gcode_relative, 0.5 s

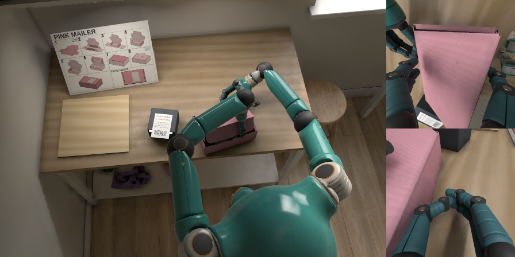R 622 -164 831, 1 82 -57, 100 -1 0, 0, tips 0 3 141, 12 -2 143, -12 -1 143. L 494 -149 910, 17 -2 -98, -98 13 -18, 126, tips 0 78 142, 12 -69 147, -12 -69 146. Base. Camera -83 288 2286, 40 -17 -90, -44 -90 -3

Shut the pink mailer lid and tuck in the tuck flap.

T2 G91 G1 X0.7 Y1.4 Z1.4 A-0.3 B-0.5 C-0.1 S64.1
T2 M100 (thumb) 0.0 -34.7 5.2
T2 M100 (index) 0.0 26.1 4.1
T2 M100 (middle) 0.0 26.0 4.4
